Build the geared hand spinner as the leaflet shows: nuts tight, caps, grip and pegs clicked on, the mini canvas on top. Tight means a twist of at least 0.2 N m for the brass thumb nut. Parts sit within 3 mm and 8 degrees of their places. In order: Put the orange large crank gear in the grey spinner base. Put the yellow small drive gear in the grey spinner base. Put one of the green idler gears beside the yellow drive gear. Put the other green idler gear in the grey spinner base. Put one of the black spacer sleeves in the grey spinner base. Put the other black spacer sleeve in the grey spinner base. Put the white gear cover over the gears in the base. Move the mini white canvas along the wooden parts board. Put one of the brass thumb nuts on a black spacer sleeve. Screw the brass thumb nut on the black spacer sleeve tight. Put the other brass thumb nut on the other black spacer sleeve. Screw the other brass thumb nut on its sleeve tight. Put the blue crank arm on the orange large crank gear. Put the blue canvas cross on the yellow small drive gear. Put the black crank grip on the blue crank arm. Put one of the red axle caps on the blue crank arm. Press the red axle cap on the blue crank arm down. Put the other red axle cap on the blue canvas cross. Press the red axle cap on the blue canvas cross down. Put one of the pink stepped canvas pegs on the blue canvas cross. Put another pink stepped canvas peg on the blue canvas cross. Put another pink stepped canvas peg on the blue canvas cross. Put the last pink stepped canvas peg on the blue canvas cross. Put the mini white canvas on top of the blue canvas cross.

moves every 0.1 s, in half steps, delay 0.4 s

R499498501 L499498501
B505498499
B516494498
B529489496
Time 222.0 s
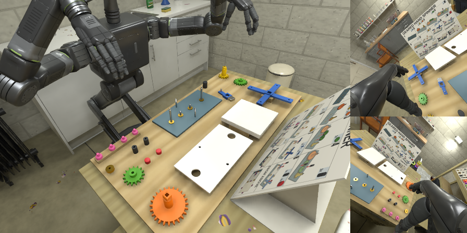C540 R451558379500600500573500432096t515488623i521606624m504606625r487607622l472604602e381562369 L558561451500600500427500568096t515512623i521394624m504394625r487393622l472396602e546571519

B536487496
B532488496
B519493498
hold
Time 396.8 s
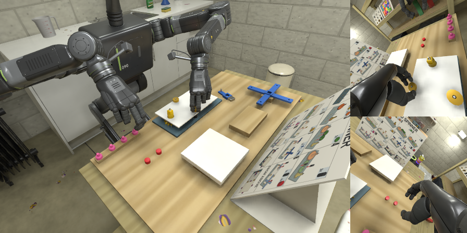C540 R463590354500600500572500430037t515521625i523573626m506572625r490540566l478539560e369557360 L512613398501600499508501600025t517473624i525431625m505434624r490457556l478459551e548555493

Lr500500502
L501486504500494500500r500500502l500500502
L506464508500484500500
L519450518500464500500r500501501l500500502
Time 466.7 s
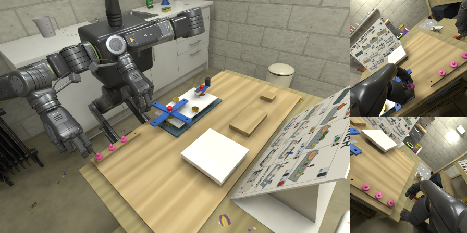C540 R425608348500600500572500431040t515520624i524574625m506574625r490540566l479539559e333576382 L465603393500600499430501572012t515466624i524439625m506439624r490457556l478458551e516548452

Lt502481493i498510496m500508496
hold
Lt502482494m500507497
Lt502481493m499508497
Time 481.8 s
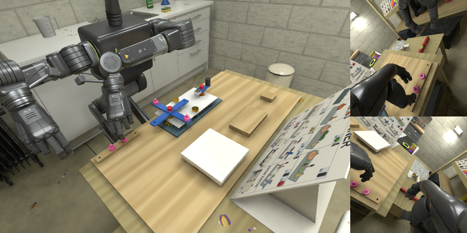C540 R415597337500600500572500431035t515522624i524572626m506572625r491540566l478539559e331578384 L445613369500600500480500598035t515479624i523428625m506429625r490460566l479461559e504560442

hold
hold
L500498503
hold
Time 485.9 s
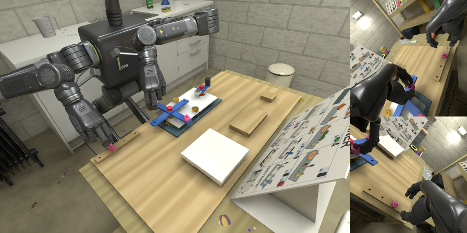C540 R435610359500600500572500431040t515519624i524574626m507574625r491540566l478539559e339573376 L477600390500600499480501598013t515467624i524440625m506440625r490457556l478459551e533555466

L578510555t502485495i498508497
L558522541
L533530524t502486496m499507497
L513522510500500500500
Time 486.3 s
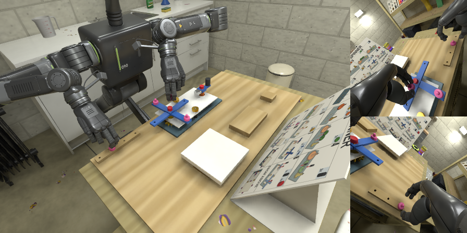C540 R437613360500600500572500431040t515519624i524574626m506574625r491540566l478539559e340573375 L493599401500600499480501598013t515468624i524440625m507440625r490457556l478459551e544558482

L503510506
hold
hold
hold
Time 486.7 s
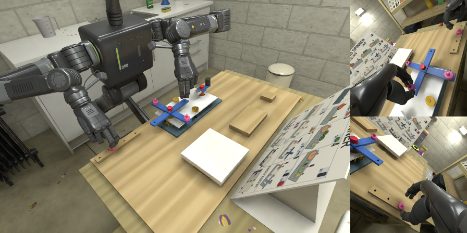C540 R437613360500600500572500431040t515519624i524574626m506574625r491540566l478539559e340573375 L501604406500600500480500598013t515468624i523440625m506440625r490457556l478459551e548562490

hold
hold
R500516503
R500536503
R500546503
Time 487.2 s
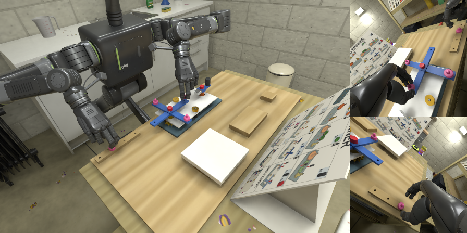C540 R437613360500600500572500431040t515519624i524574626m507574625r491540566l478539559e340573375 L501604406500600500480500598013t515468624i523440625m506440625r490457556l478459551e549562491

R500538503
R500520503
hold
hold
hold
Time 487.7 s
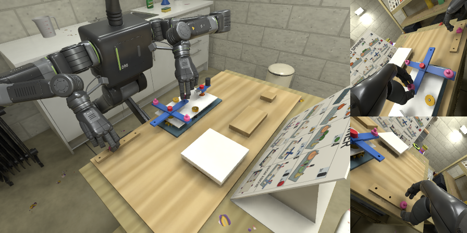C540 R437620360500600500572500431040t515519624i524574626m507574625r491540566l478539559e339573376 L501604406500600500480500598013t515468624i523440625m506440625r490457556l478459551e549562491

Rt500506500i500493500m500494500
Rt500512500i500488500m500489500 Lt501485496
Rt500512500i500488500m500488500
Rt500505499i500496499m500498499
Rt502517495i499491497m499492497r499500498l501500499 Lt501486496i499507498
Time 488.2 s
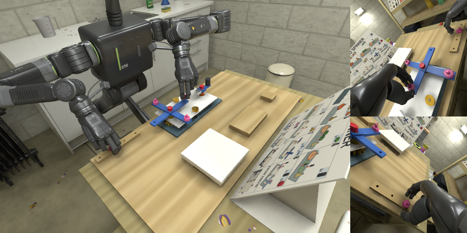C540 R437622360500600500572500431040t515519624i524574626m506574625r491540566l478539559e339574376 L501604406500600500480500598013t515468624i523440625m506440625r490457556l478459551e549562491

Rt500501499i500498499m500498499r499500500l500500501 Lt501488496
Rt501513496i499491498m500492498r500500498l500500499 Lt500489496i499506498m500506497
Rt503525490i497486495m500488495r500500497l500500497 Lt500490497m501505498
Rt504532485i497483493m499485493l501501497 Li499505498
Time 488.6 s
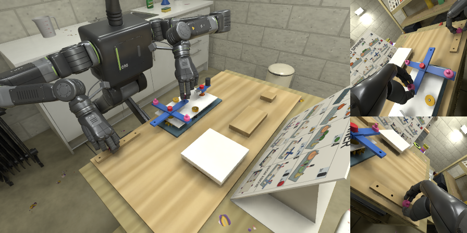C540 R437622360500600500572500431018t515531624i524562625m506564625r491540566l478539559e339574376 L501604406500600500480500598013t515468624i523440625m506440625r490457556l478459551e549562491

Rt504531486i497484494r500500497l501501497 Lt501487496i499506498m500506497
Rt503529487r500500497l501501498 Lt501490497i499504499m500504498
Rt503527488i497485494m499486494l500501498
Rt503525490i498486495m500487495r500500497l500500498 Li499505498m500505498
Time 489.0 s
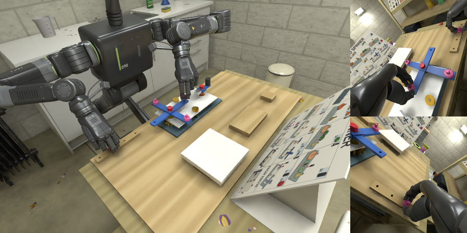C540 R437622360500600500572500431013t515533623i523560625m507561624r490540563l478539557e339574376 L501604406500600500480500598013t515468624i524440625m506440625r490457556l478459551e549562491

Rt502522492i498488496m500489496l500500498 Lt501490497i499506498
Rt502519493i498489496m500490496r500501497l500501498
Rt501515495i498492497m499492497l500501498 Lt502488496m499506497
R500494503t501512496i498494498m500494497
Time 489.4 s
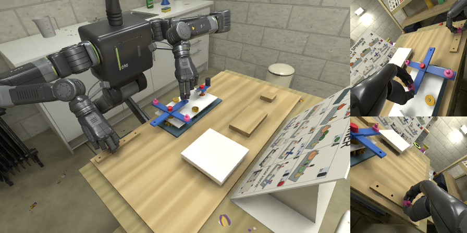C540 R437621360500600500572500431012t515534623i524560625m505561624r490540560l479541554e339574376 L501604406500600500480500598014t515468624i524439625m507439625r490457556l478459551e549562491

R500490503t501511497m500495498r500501499 Li499506498
R500486503i499494498 Lt501487496i498507497m500507497
R500484503t501514495i499493497m500494497r500502499 Lt501485495i498508497
R500482503t501516495i499492497m500493497 Lm500508497
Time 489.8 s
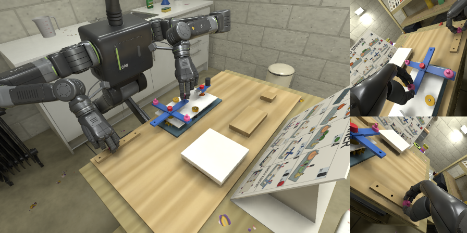C540 R437621360500600500572500431013t515533624i524559625m506561625r490541557l478541551e339574376 L501604406500600500480500598013t515468624i524440625m506440625r490457556l478459551e549562491

R501478504 Lt502484495i499509498
R506464506500496500500t502519493i498491497m499491496 Lt502483495
R516448510499492501500t502520493i498490497 Li499509497
R540440520499486501500t502521493m499490496 Lt502485496
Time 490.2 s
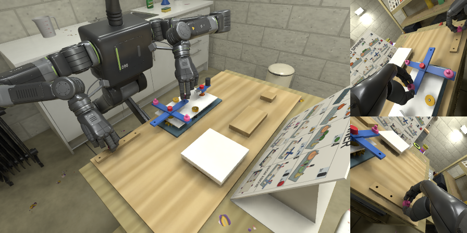C540 R437619360500600500572500431013t515532624i524560625m506561625r490542556l478541551e339573376 L501604406500600500480500598013t515468624i523440624m506440625r490457556l478459551e549562491

R565442531500480500500 Lt502487496i498507497m500507497
R584452540500472500500t502519493m500490496 L501498501t502488497i498506498m500506498
R589462543500470500500t501517494e583452453 Lt501489497i499505498m500505498e500500500
R591470545500470500500t501515495i498491497m500491497e586450458 Lt501490497
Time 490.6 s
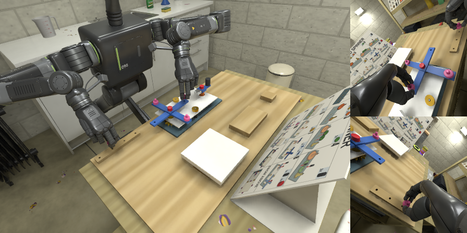C540 R438612361500600500574500433013t515533624i524559625m506561624r490543556l478541551e342571373 L501604406500600500480500598013t515468624i524440625m506440625r490457556l478459551e549562491

R592472543500470500500t501513496i498492498m500492497 Lt501491497m500504498
R591480545500472500500t501512496i498493498m500493497
R587488543500476500500t501511496
R565504533499484499500t500510497i499494498m500494498 Lt501488497m500505498
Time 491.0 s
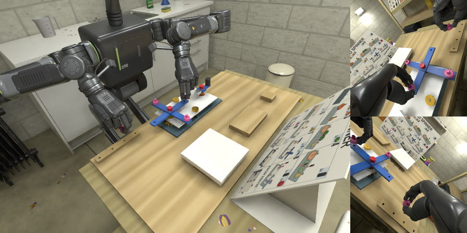C540 R454604368500600500585500447012t515533624i524559625m506561625r490543556l478541551e358563364 L501604406500600500480500598013t515468624i524440625m506440625r490457556l478459551e549562491

R541518521t500509497i499495498m501495498 Lt501486496i498507498m500506497
R518518510t501512497i499494498m500494498
hold
Rt501514496m500494497
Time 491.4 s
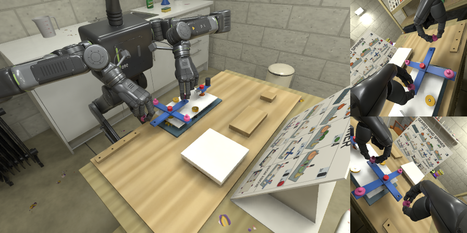C540 R470601375499600500592501462013t515532624i523559625m506561625r490543556l478541551e375557358 L501604406500600500480500598013t515469624i524440625m506440625r490457556l478459551e549562490

Rt501513496
Rt501511497
hold
hold
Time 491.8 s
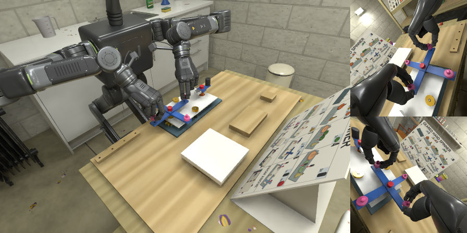C540 R474604377500600499593500464013t515532624i524559625m506561625r490543556l478541551e377557358 L501604406500600500480500598013t515468624i523440625m506440625r490457556l478459551e549562490

R499500501 L500502503t502488496i499506498m500506498
R499504501499498499500 L503506503497500500500
R499506501 L503508503
R500506503 L503506503
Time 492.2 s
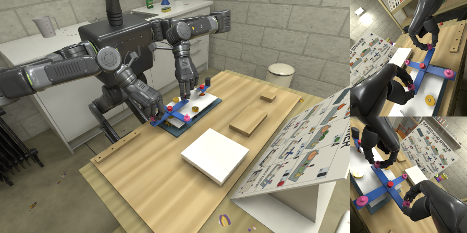C540 R474604377500600499593500464013t515532624i524559625m506561625r490543556l478541551e377558358 L501604406500600500480500598013t515468624i523440625m506440625r490457556l478459551e549562490

R500504503 L500504503
R500504503 Lt501487496i499507497
L500502503
R500502503 L500502503
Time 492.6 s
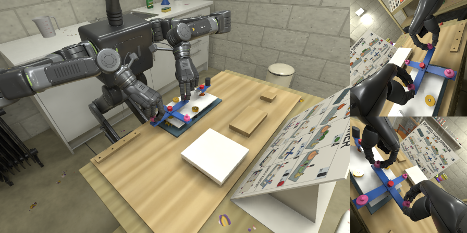C540 R474605377501600499593499464013t515532624i524559625m506561624r490543556l478541551e377558358 L502606406500600499480501598013t516468624i523440625m507440625r490457556l478459551e549563491

R500502503 L500504503t501486496m499507497
R499504501 Lt501485495i498508498
L499502501t502484495
Lt502482494i498509497m500509496
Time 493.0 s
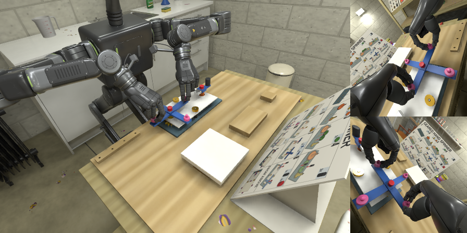C540 R474606377501600499593499464013t515532624i524559625m506561624r490543556l478541551e377559358 L502606406500600498480502598013t515468624i524440624m507440625r490457556l478459551e549564491

Lt502480493i498511496m500510495
Lt502478492i498512496
Li498511496
Lt502479492
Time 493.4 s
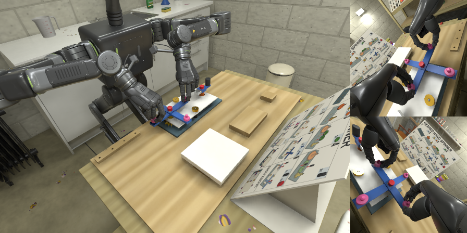C540 R474607377501600499593499464013t515532624i524559625m506561624r490543556l478541551e377559358 L502607406500600498480502598013t515468624i523440625m506440625r490457556l478459551e549564491

hold
Lt502480493i499510496
hold
Rt502519494i498491497m499491497 Lt503472488i498515494m499514493
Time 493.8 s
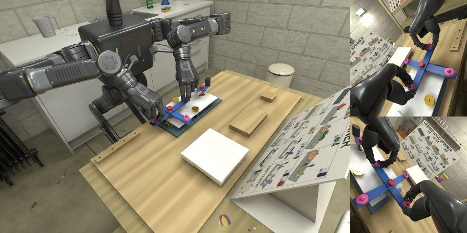C540 R474607377501600499593499464013t515532624i524559625m506561624r490543556l478541551e377559357 L502607406500600498480502598013t515468624i523440625m506440625r490457556l478459551e549564491

Rt503529488i497486494m499487494 Lt504467484i497517493m499516491
R500502503 L500502503t504465484i497518493m499517491
R500506503i498485494m500485493 L500508503t504466484m499518491
R500512503 L500512503
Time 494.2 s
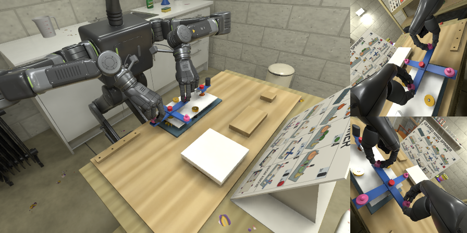C540 R474607377501600499593499464013t515532624i524559625m506561624r490543556l478541551e377559358 L502607406500600498480502598012t515468624i524440624m506440625r490457556l478459551e549564491

R499516501t503527489i498486495 L500516503t506469486i496515493m497517491
R499518501t503526490i497488496m499486494 L500518503t507472489i496513495m496515493
R499520501t503524491i497489496m499487495e500500500 L500522503t508475491i496511496m497513494
R500518503t503522492i497490496m499488495 L501520501t507476491m500513494
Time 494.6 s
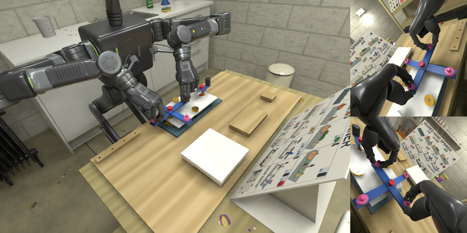C540 R474607377501600498593499464012t515533624i525558625m507561625r490543556l478541551e377559357 L502607406500600498480502598011t512467623i525442624m509439625r490457556l478459551e549565491

Rt503520493i497491497m499489496
R499510501t503519493i497492497m499490496 L501512501t507478492i498511496m500512495
R500500500t502519493 L501500501t507477491i498512495m499512494
R500494500 L501496501t504475491i498511496m499512495
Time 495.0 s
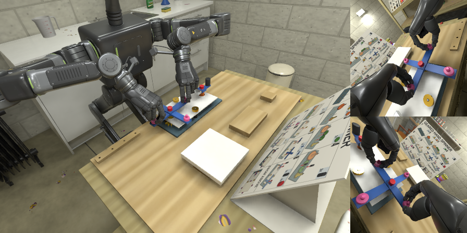C540 R474608377502600498593498464012t515533624i525558625m507561625r490543556l478541551e377559358 L501608406500600497480503598012t513467624i524441625m506440625r490457556l478459551e549565491

Rt503522492i498490496m499489496 L500494503t503475490
Rt503524491i498489495 L500496503t503472488i497514495m500513494
Rm499489495 Lt503473489i497514495
Ri498489496
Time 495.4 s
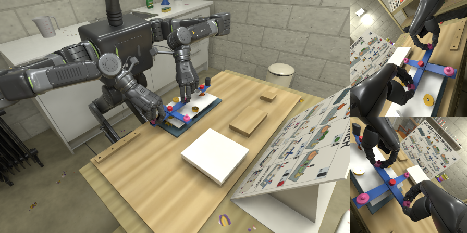C540 R474608377501600499593499465013t514532624i523558625m506561625r490543556l478541551e377559357 L502608406500600498480501598012t515467624i524440625m505441625r490457556l478459551e549565491

R499496501m500488495 Lt502475490i498513495m500513494
Rt503525491i498488496 Lt502476490m500512494
R497496503t503524491 L501498501t502477491
Rt503523491 Li497512495
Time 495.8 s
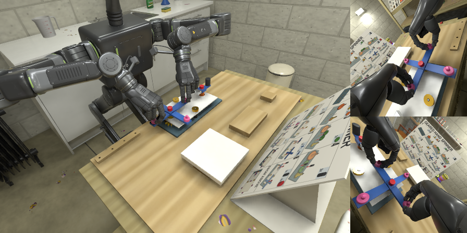C540 R474608377501600499593499464012t514532624i524558625m505560625r490543556l478541551e377558358 L502608406500600499480501598012t515467624i524440625m505440625r490457556l478459551e549565491

R499498504t502521492i497489496m500489495 Lt502478492i497512496m500511495
Rt501519493i497490496m500490495
Rt501518494m500490496
Rt501517494i498491496m499491496
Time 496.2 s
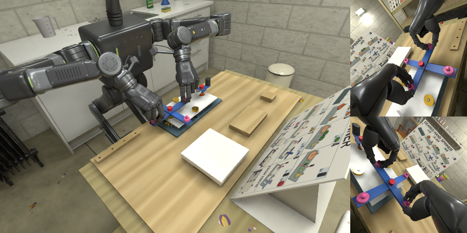C540 R474608377501600499593499464012t515533624i524558625m506561625r490543556l478541551e376558358 L502608406500600498480501598012t514467624i524440625m506440625r490457556l478459551e549565491

Rt501509497i499495498m500495498 Lt501488496i499506498m500506497
Rt500501500i500500501m501500500 Lt500500499i500500499m500501500
Rt500499500i500501500m500501500 Lt500501500i500499500m500499500
Rt500499500i500501500m500502500 Lt500501500i500498500m500498500
Rt500499500i500502500m500502500 Lt500501500i500498500m500498500
Rt500498500i500503500m500503500 Lt500502500i500497500m500497500
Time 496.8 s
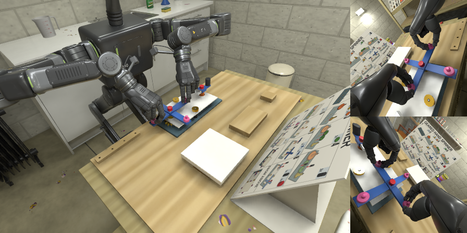C540 R474608377501600499593499464014t515531624i524559626m506561625r490543556l478541551e377558358 L502608406500600498480501598014t514468624i524439625m506439625r490457556l478459551e549565491

Rt500493500i500511500m500508500r500500503l500500502 Lt500508500i500492500m500491500r500500503l500500502
Rt500490500i500513500m500511500r500499504l500499503 Lt501508500i500492500r500501503l500501503
Rm500508500r500498507l501498506 Lr500502507l501502506
Lr500501504
